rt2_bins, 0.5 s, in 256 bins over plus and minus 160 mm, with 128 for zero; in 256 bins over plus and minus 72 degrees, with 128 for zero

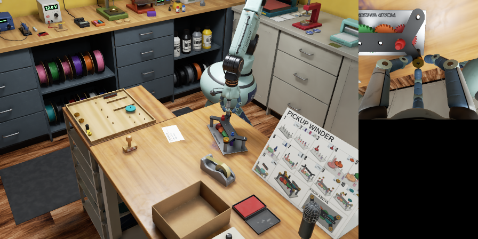R 53 -413 887, 0 2 -100, -23 97 2, 30, tips 0 -23 147, 20 12 147, -20 11 146. Base. Camera 539 -1807 1824, -40 73 -56, 88 48 1

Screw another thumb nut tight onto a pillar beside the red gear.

0 128 128 129 128 127 194 201 128 128 128 128 128 128 128 128 128 128 128 128
